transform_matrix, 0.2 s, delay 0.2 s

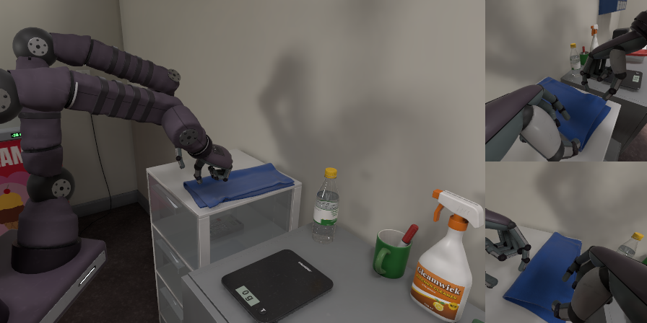R 461 332 76, -26 34 -90, 79 61 0, 21, tips 15 15 140, 15 69 141, 6 35 79, -9 32 70, -22 32 63. L 379 420 76, 8 -41 -91, -98 -19 0, 21, tips 14 -16 140, 15 -68 140, 6 -35 80, -9 -32 70, -22 -32 63. Camera 705 -570 509, -15 91 -38, 99 17 2
right matrix: -0.555 0.790 -0.260 0.461 0.714 0.613 0.339 0.332 0.427 0.002 -0.904 0.076; gripper: 0.021; thumb: 0.015 0.015 0.140; index: 0.015 0.069 0.141; middle: 0.006 0.035 0.079; ring: -0.009 0.032 0.070; little: -0.022 0.032 0.063
left matrix: 0.170 -0.982 0.078 0.379 -0.893 -0.187 -0.410 0.420 0.417 0.000 -0.909 0.076; gripper: 0.021; thumb: 0.014 -0.016 0.140; index: 0.015 -0.068 0.140; middle: 0.006 -0.035 0.080; ring: -0.009 -0.032 0.070; little: -0.022 -0.032 0.063

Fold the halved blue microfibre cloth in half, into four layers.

right matrix: -0.564 0.816 -0.128 0.464 0.708 0.558 0.434 0.322 0.425 0.154 -0.892 0.060; gripper: 0.022; thumb: 0.016 0.016 0.140; index: 0.015 0.068 0.141
left matrix: 0.179 -0.964 0.195 0.397 -0.889 -0.244 -0.388 0.410 0.422 -0.104 -0.901 0.059; thumb: 0.015 -0.016 0.140; middle: 0.006 -0.035 0.079
